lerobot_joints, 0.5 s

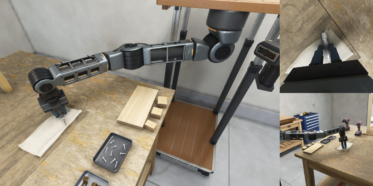R joints 63 87 -80 37 65 -94 -88, 801 -583 22, -13 -22 -97, -87 49 0, 26. Torso joints 260. Camera 1078 -53 538, -69 -31 -65, -41 91 -1
{"j1.pos": 62.5, "j2.pos": 86.8, "j3.pos": -79.9, "j4.pos": 36.8, "j5.pos": 64.9, "j6.pos": -94.3, "j7.pos": -87.8, "grip.pos": 27, "t1.pos": 260.0}

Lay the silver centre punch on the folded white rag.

{"j1.pos": 62.6, "j2.pos": 88.8, "j3.pos": -82.1, "j4.pos": 37.0, "j5.pos": 68.0, "j6.pos": -94.7, "j7.pos": -87.5, "grip.pos": 36, "t1.pos": 260.9}
